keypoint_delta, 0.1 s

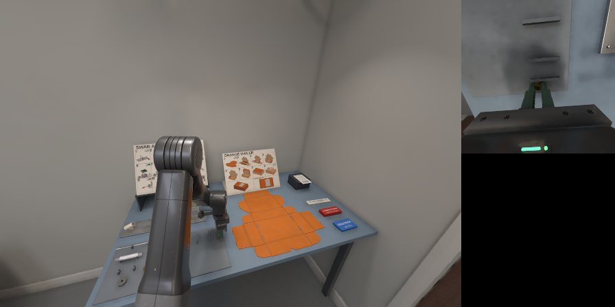R -53 691 556, 0 100 0, -25 0 97, 12. Camera 707, 0 40 92, 100 0 0

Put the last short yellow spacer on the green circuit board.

R500493500497500512503500489
